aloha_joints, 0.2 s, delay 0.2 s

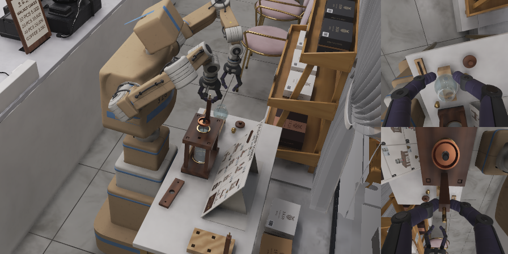R joints 136 2 -100 104 -52 35 27, 291 29 334, -1 26 -97, -100 1 1, 11, tips 0 -14 144, 0 13 145. L joints 126 54 -125 126 -74 12 -33, 321 349 190, 0 0 -100, 98 -18 0, 26, tips 0 22 146, 0 -21 146. Torso joints 457. Base. Camera 611 -1435 1483, -20 72 -66, 95 31 5
[2.206, 0.946, -2.177, 2.191, -1.288, 0.212, -0.576, 0.21, 0.000, 0.022, 0.146, 0.000, -0.021, 0.146, 2.370, 0.037, -1.743, 1.822, -0.900, 0.616, 0.479, 0.09, 0.000, -0.014, 0.144, 0.000, 0.013, 0.145, 0.457, 0.000, 0.000, 0.000]

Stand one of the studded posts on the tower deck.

[2.205, 0.945, -2.177, 2.191, -1.287, 0.212, -0.576, 0.21, 0.000, 0.022, 0.146, 0.000, -0.021, 0.146, 2.364, 0.034, -1.747, 1.824, -0.899, 0.608, 0.478, 0.00, 0.000, -0.012, 0.143, 0.000, 0.009, 0.143, 0.457, 0.000, 0.000, 0.000]
